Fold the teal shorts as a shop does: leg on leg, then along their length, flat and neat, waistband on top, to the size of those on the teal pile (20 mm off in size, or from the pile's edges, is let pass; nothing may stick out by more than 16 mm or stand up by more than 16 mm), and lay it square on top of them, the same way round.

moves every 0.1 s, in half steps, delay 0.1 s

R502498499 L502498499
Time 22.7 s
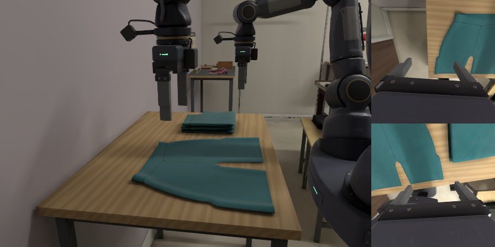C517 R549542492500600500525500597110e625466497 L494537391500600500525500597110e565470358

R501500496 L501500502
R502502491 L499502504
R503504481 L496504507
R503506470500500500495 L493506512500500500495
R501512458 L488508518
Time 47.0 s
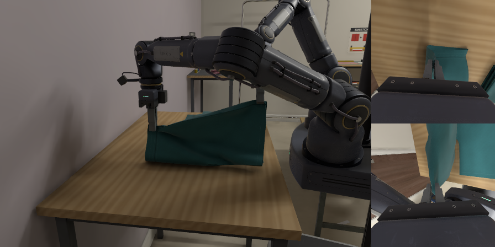C517 R553549450488576436513565575009e606471543 L474570461499600497518503598005e528510405

R508514537492500502500 L505506519490500501500
R510518537492500502500 L507510519486500502500
R510524539494500502500 L506510521484500502500
R510526537494500502500 L506510521483500505500
R509528535 L505510519479500506500
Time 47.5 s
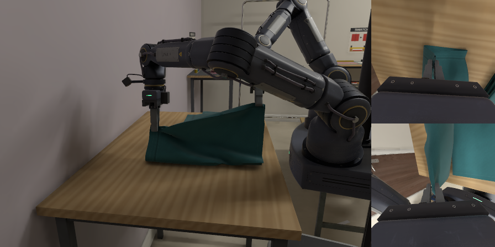C517 R555554460487571431513570570009e607474553 L475573466498599487518513598005e526510413

R509528533498500501500 L505514519476500504500
R509528533 L505514517476500504500
R507528533 L505512517476500504500e490516548
R508528531 L507512517476500504500
R508528529 L507512517476500504500
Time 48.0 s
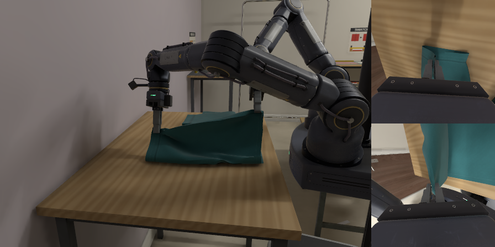C517 R557561469487570429512572569009e607478560 L476576471494595468517533593005e523511425

R508528531 L505512517477500506500
R506526531 L505510517477500506500
R506526531 L505510517478500504500
R508524529 L504512515480500503500e504510555
R508524531 L504512515482500503500e507508556
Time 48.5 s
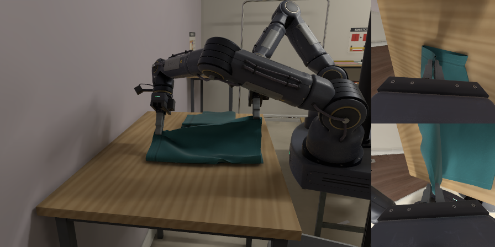C517 R558568477487570429512572569009e607482566 L477580475491586449515552584005e522515439

R508524531 L507510517485502504500e506508552
R508524529 L506510515485502504500e506510546
R507524525 L505510513486500504500e507512542
R506524523 L505512513490500503500e506512538
R506526521 L503510512492500502500e507510533
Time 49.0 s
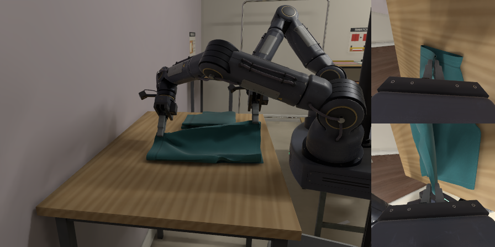C517 R560575484487570429512572569009e608486572 L478583479488577437514564576005e524517452

R505524517 L503510510494500502500e506508530
R505522513 L502508508496500501500e507506525
R505518511 L503508503e503504520
R502510508500500500500 L503504503498500501500
hold
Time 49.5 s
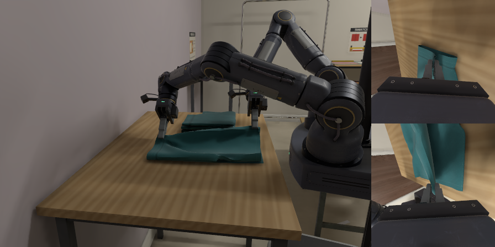C517 R560581489487570429512572569009e607490576 L478586482487574433513568572005e526518458

R502500499
hold
hold
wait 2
R500504500 L501502498
R500510500 L502506499
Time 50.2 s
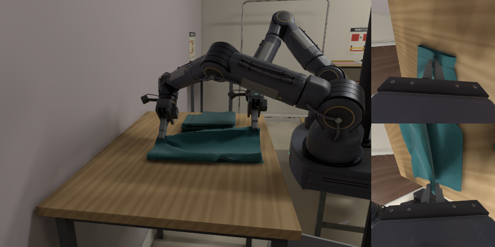C517 R561582489487570429512572568009e606490576 L478586482488573433513568572005e526519459

R502518501 L502510501
R503522505 L503510503
R503524505 L503512503
R503524505 L501512502
R503522503 L500510500
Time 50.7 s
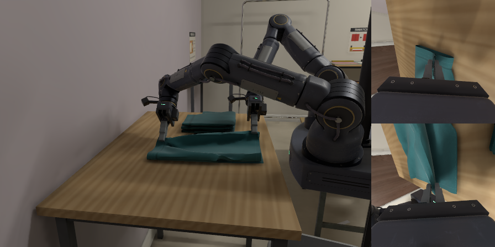C517 R561586490487569429512572568009e604494578 L478589483488573433513568572005e526520460

R502518501 L502508499
R502510499
hold
hold
hold
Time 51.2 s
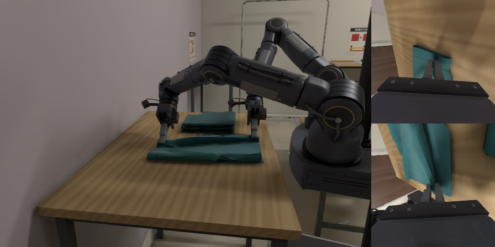C517 R561590491487570429512572568009e602497579 L478591483488573433513568572005e525521460

hold
R501498498500500500515 L501498498500500500514
R501498498500500500505 L501498498500500500509
hold
R500500500
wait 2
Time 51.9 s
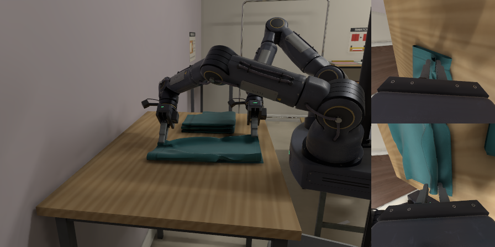C517 R561590491487570429512572568024e602497579 L478591483488573433513568572014e525521460

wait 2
R502498499500500500510 L502500499500500500510
R501498498 L501498498
R501496496500500500520 L500494494500500500520
R500494494 L500490492
R500492492500500500523 L500490492500500500518
R500490492 L500492492
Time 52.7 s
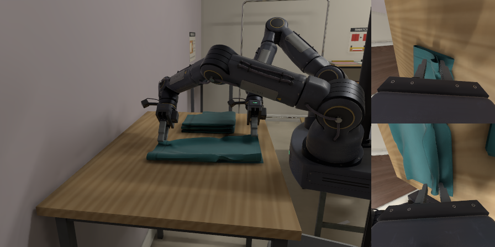C517 R561590490487569429512572568034e602496579 L478590482488573433513568572034e525520459

R500494492500500500507 L499494490500500500506
R499492490 L499492490
R500492492 L499492490
R500490492 L501490489
R500492492 L502490491
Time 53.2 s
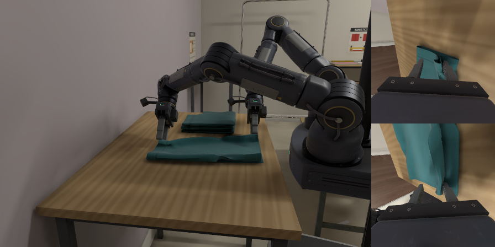C517 R560588488487569429512572568050e601495577 L478588480488573433513568572050e525519458

R500494494
hold
hold
hold
R503498503 L502498501
R504498507 L502496508
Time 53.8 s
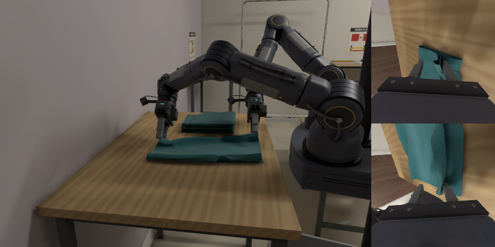C517 R560587487487569429512572568050e601494577 L478587479488573433513568572050e525518457

R504496514 L503496512
R504496515 L504496515
R505496517 L505496517
R507496519 L505494519
R506494521 L505494519
